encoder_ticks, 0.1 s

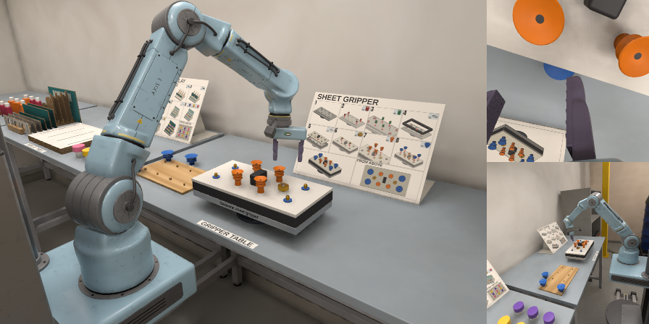R joints -12 35 -26 96 -6 70 -71, 558 -58 996, -14 -3 -99, -55 83 5, 59. Torso joints 531. Base. Camera -243 -644 1370, 69 62 -37, 66 -75 -4
1913,2449,1753,3144,1980,2847,1235,59,531,0,0,2048

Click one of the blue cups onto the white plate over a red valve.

1887,2559,1711,3007,1936,3032,1382,59,530,0,0,2048
